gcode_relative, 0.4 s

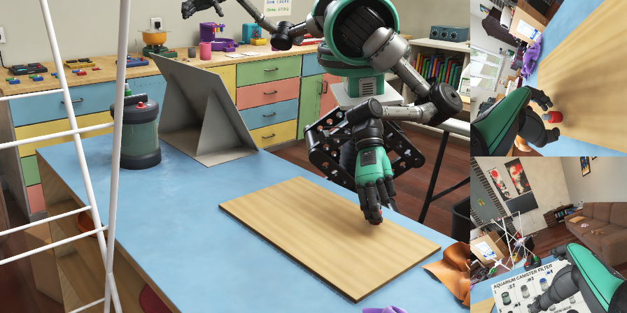R 520 -67 393, -14 85 -51, 97 22 12, 96, tips 15 -12 123, 21 106 124, 4 106 125, -13 107 122, -28 104 102. L 54 601 40, -36 12 -93, -31 -95 0, 43, tips 15 -18 124, 23 -76 126, 6 -76 125, -10 -40 66, -21 -39 59. Base. Camera 309 1463 526, 6 -92 -39, -100 -7 1

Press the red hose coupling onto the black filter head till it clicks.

T2 G91 G1 X0.8 Y-0.8 Z-1.5 A0.0 B0.0 C0.0 S33.8
T2 M100 (thumb) -0.3 -4.8 0.0
T2 M100 (index) 0.0 6.1 0.0
T2 M100 (middle) 0.0 5.1 0.0
